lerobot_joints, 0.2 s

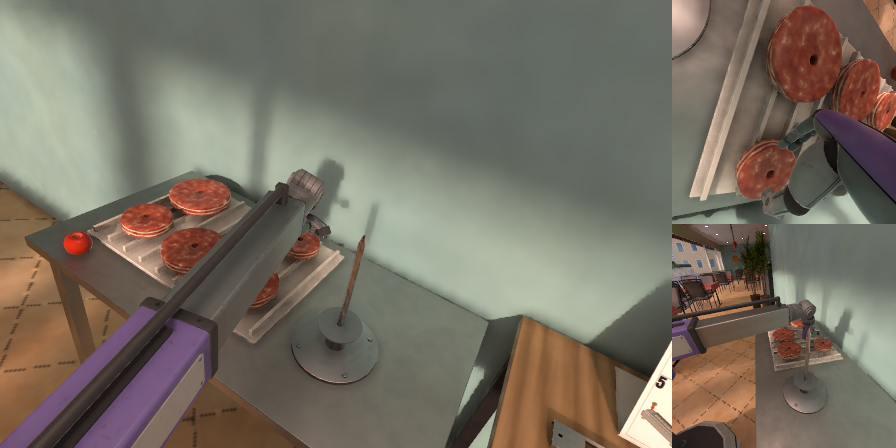R joints -30 91 291 16 -70 -145, 790 458 110, 74 22 -64, -67 37 -64, 58, tips 14 9 122, 21 79 123, 5 87 123, -9 32 78, -18 32 70. Torso joints 581. Base. Camera 229 -139 725, 63 54 -56, 73 -66 17
{"j1.pos": -30.0, "j2.pos": 91.3, "j3.pos": 290.6, "j4.pos": 15.6, "j5.pos": -70.2, "j6.pos": -144.8, "grip.pos": 63, "thumb_x.pos": 14.1, "thumb_y.pos": 9.4, "thumb_z.pos": 122.4, "index_x.pos": 21.4, "index_y.pos": 78.9, "index_z.pos": 123.0, "middle_x.pos": 4.6, "middle_y.pos": 86.5, "middle_z.pos": 123.1, "ring_x.pos": -8.6, "ring_y.pos": 31.6, "ring_z.pos": 78.4, "little_x.pos": -18.0, "little_y.pos": 32.2, "little_z.pos": 70.3, "t1.pos": 580.5, "forward.pos": 0.0, "left.pos": 0.0, "turn_left.pos": 0.0}

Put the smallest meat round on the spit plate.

{"j1.pos": -30.0, "j2.pos": 91.3, "j3.pos": 290.6, "j4.pos": 15.6, "j5.pos": -70.2, "j6.pos": -144.8, "grip.pos": 69, "thumb_x.pos": 13.7, "thumb_y.pos": 5.8, "thumb_z.pos": 122.1, "index_x.pos": 20.7, "index_y.pos": 79.6, "index_z.pos": 123.0, "middle_x.pos": 3.7, "middle_y.pos": 91.0, "middle_z.pos": 123.1, "ring_x.pos": -8.7, "ring_y.pos": 31.6, "ring_z.pos": 78.0, "little_x.pos": -18.0, "little_y.pos": 32.4, "little_z.pos": 70.3, "t1.pos": 580.5, "forward.pos": 0.0, "left.pos": -0.1, "turn_left.pos": 0.0}
